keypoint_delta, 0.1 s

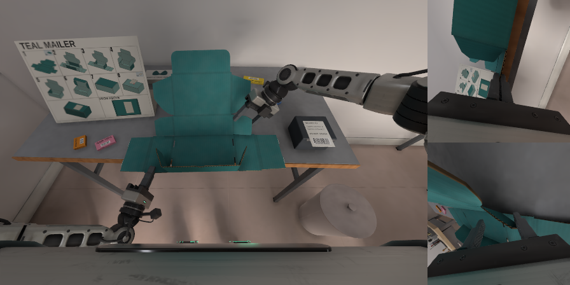R 113 453 403, -56 82 -9, 83 56 1, 62. L -220 518 230, 23 0 97, 0 100 0, 2. Base. Head 0 56. Camera 520, 0 83 56, 100 0 0

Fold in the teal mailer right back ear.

R488496500515514488514500486 L500500500501496500501505500
